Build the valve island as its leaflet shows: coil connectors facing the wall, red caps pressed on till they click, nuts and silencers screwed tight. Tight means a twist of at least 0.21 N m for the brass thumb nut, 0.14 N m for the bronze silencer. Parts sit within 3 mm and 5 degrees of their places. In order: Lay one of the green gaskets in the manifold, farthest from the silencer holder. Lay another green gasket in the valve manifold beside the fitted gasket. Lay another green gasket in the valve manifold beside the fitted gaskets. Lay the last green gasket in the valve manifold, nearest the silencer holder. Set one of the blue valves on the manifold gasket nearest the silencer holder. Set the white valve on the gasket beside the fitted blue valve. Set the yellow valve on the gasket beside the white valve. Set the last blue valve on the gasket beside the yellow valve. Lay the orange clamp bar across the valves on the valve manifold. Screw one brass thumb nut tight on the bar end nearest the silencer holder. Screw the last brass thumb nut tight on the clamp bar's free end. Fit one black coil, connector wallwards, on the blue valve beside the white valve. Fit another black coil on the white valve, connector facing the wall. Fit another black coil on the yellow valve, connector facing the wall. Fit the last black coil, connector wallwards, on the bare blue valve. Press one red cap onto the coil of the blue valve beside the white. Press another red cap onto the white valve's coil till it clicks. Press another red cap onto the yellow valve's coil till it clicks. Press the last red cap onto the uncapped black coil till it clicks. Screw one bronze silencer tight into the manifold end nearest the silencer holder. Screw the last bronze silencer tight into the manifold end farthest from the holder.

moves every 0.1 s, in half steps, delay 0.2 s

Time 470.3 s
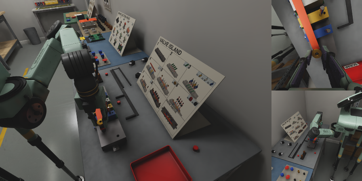C540 R462604332501600500600499505029e416547410

hold
hold
R500500500500536500500
R500500500500576500500e532554515
R501500498500602500500
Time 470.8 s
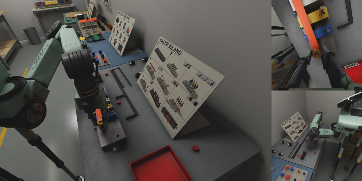C540 R462604332501600500600499495029e417548411

R501500498500614500500
R501500498500620500500e530548508
R501500498500620500500e509514502
R501500498500618500500e497496500
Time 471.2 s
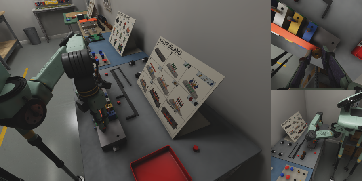C540 R462604333500600500556500417029e425561413

R501500498500620500500e496492499
R501500498500620500500e504506501
R500500497500618500500e506506500
R500500497500622500500e501500498
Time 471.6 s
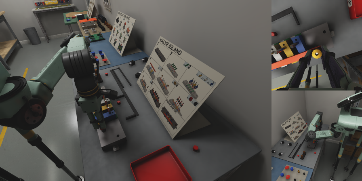C540 R462604333500600500483500401029e425561413

R500500497500620500500e496492499
R500500497500620500500e496490499
R500500497500620500500e503502500
R500500497500624500500e506506500
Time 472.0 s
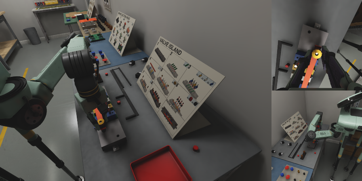C540 R463604333501600501413501451029e425560413

R501500498502622501500e503500500
R500500500502622501500e498494499
R500500500500620500500e498500499
R501500498500622500500e500500500
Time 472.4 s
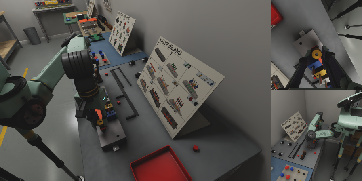C540 R462604332500600501407500537029e426560413

R501500498500620500500e500500500
R501500498501620498500e503504500
R501500498501620498500e503504500
R501500498502618501500e500496500
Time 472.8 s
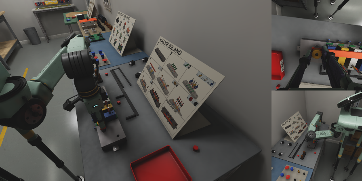C540 R462604332501600501472500596029e425561413

R501500498502618501500e509512502
R501500498500604500500
R501500498500580500500e528546501
R503500497500548500500
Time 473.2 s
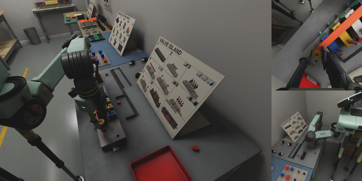C540 R462604333501600501558499582029e428565413

hold
hold
hold
R500500500500500500500
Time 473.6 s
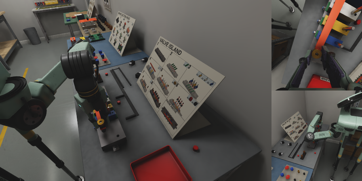C540 R462604333501600501569499572029e430568413

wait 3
R501500498498462499510e462446501
R501502498498422499506e443416498
R501502498498396499500e454432495
R501500498498386499500
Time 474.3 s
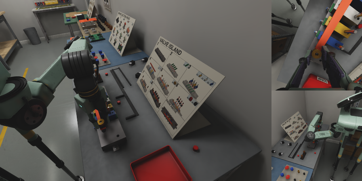C540 R463604332501600501547499588033e424559413

R500500500498382499500e471454491
R499498502498380499500e483478495
R500500500497380500500e494496500
R500500500497382500500e500502500
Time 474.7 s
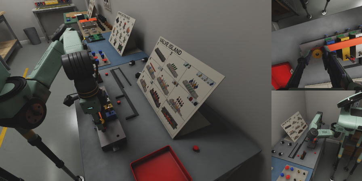C540 R463604332501600501463499593035e419550411

R500500500500380500500e502502501
R500500500500382500500e500500500
R500500500498382499500e497500500
R500500500498382499500e499502502
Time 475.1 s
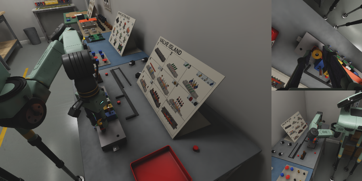C540 R463604332500600501402500519035e419550411

R500500500500382500500e503504503
R500500500499380502500e500500500
R500500500498382499500e496500502
R500498500498382499500e496500502
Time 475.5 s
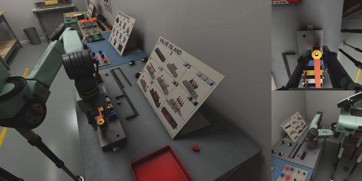C540 R463604332500600500423500436035e419550411

R500498500498380499500e497500500
R500500500499378502500e499500502
R500500500499382502500e502502501
R500500500500382500500e503506503
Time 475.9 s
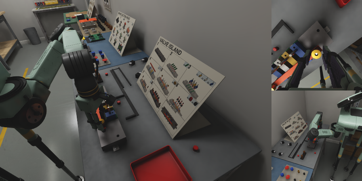C540 R463604332500600500491500400035e418550411

R500500500500380500500e497498500
R500500500498380499500e494494498
R500500500498382499500e494494498
R500500500500382500500e500498500
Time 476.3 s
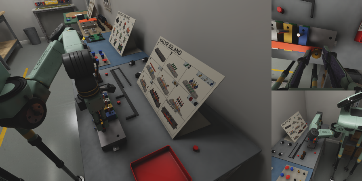C540 R463604332501600500571499429035e418549411

R500500500499398502500e490482494
R500500500500418500493
R500500500500454500500
R500498500500484500500
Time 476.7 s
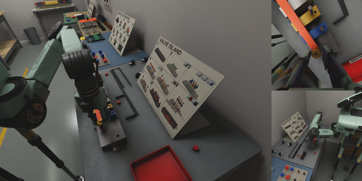C540 R463604332501600500600499497035e415545409

R500500500
hold
R501500498498500499497
hold
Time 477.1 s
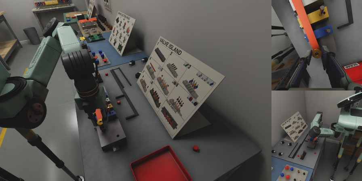C540 R462604332501600500600499505029e414543409

R501500498500500500496
R503500500500500500508
R502500501500506500500
R500500500500538500500e518528510
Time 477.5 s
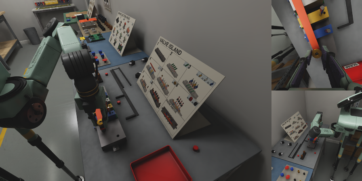C540 R462604332501600500600499505029e414543409

R501500498501574498500
R501500498500600500500e544568520
R501500498500614500500
R501500498500620500500e540564511
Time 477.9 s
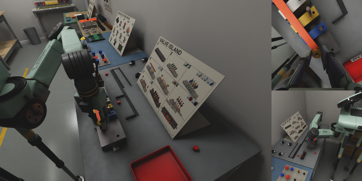C540 R462604332501600500592500460029e420552412

R501500498500620500500e520532504
R501500498500620500500e509516502
R501500498500622500500e504508501
R501500498500624500500e500500500
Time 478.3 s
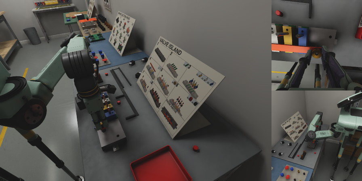C540 R462604333501600500528500404029e425561413

R500500497500622500500e497494500
R500500497500622500500e497496500
R500500497500622500500e504504498
R500500497500622500500e504504498
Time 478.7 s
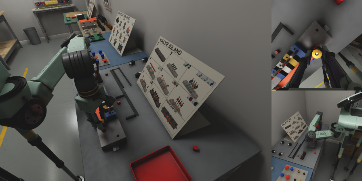C540 R463604333501600500442501418029e425560413

R500500497500620500500e500496497
R500500497502620501500e498490499
R500500497502622501500e506502500
R500500500500622500500e503506500
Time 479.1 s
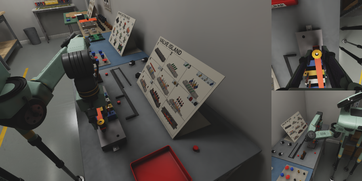C540 R463604332501600501400501494029e425560413

R500500500500622500500e500502500
R500500500500622500500e496496499
R501500498502620501500e501496498
R501500498502620501500e503500500
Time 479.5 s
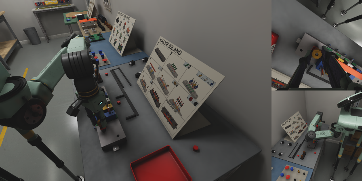C540 R462604332501600500433500574029e425561413

R501500498501622498500e506508500
R501500498501618498500e503508503
R501500498500618500500e497496500
R501500498500604500500e504510501
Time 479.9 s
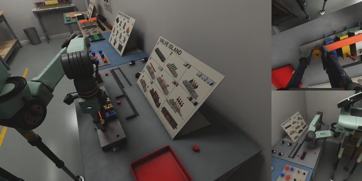C540 R462604333501600501514499599029e426562413

R503500497500582500500
R503500497500548500500
R501500498500518500500
hold
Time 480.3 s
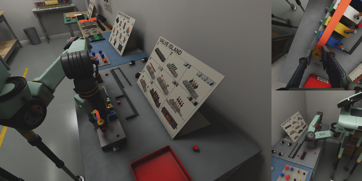C540 R462604333501600501568499573029e428565413

R501500498498500499500
hold
R501500498498494499510
R501500498500462500506e483468498
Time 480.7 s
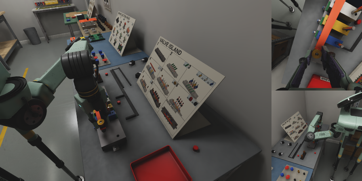C540 R462604333501600500569499572029e428566413

R501500498500426500500
R500500500500400500500
R497500500498386499500e451430489
R499500502498382499500e463450491
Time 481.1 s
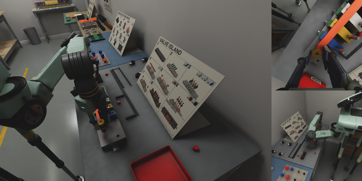C540 R463604332501600501528499596035e423557412

R500498500497382500500e487484497
R503500500497382500500e499500502
R500500500498380499500e500502500
R497500500500382500500e500502500
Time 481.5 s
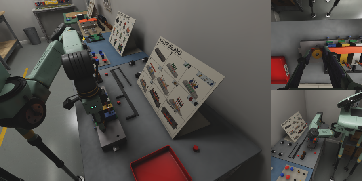C540 R463604332500600501443500582035e419550411

R500500500500378500500e502502501
R502500501498378499500e502504501
R500500500498382499500e497500500
R500500500498382499500e497498500
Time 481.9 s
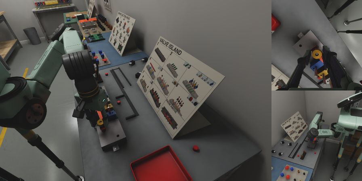C540 R463604332501600500400501497035e419550411

R500498500499382502500e497498500
R500498500499380502500e499500502
R500500500500382500500e499500502
R500500500498378499500e499504502
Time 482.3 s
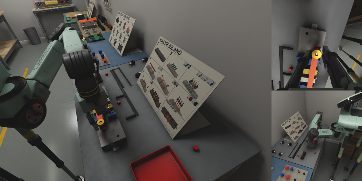C540 R463604332500600500430500428035e418550411

R500500500498378499500e497500500
R500500500500382500500e497496500
R500500500500382500500e498498499
R500500500498380499500e498500499
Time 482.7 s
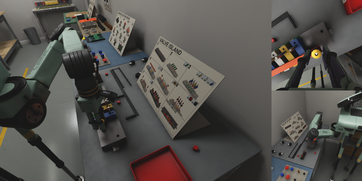C540 R463604332501600500512500401035e418550411

R500500500498382499500e500500500
R498500499499380502500e502502501
R500500500499382502500e500498500
R500500500500396500500e494490498
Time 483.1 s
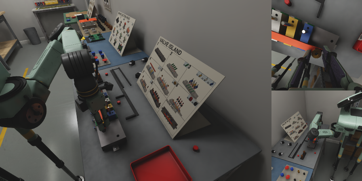C540 R463604332501600500590499457035e418550411

R500500500500418500493
R500500500500454500500
R500498500498484499500
R501498498498498499500
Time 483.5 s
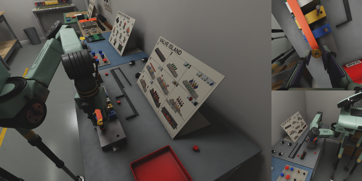C540 R462604332501600500600499504029e415545409

hold
hold
R501500498500538500500
R501500498500576500500e536554516
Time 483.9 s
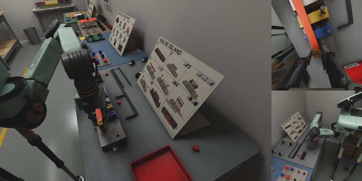C540 R462604332501600500600499502029e415545410

R501500498500602500500
R501500498500614500500
R501500498500622500500e536554508
R501500498500620500500e514522502
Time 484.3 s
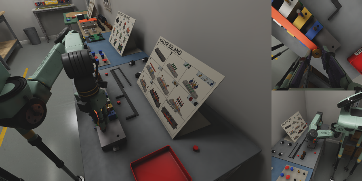C540 R462604332501600500581499441029e423558413

R501500498501624498500e503502500
R503500497501622498500e507506501
R503500497500620500500e506504500
R503500497499622502500e500500500
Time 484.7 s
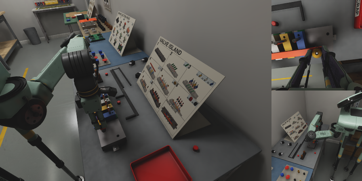C540 R462604333501600501506501400029e425561413

R500500497500624500500e496494499
R500500497500624500500e497494500
R500500497500620500500e504506501
R498500499500624500500e504508501
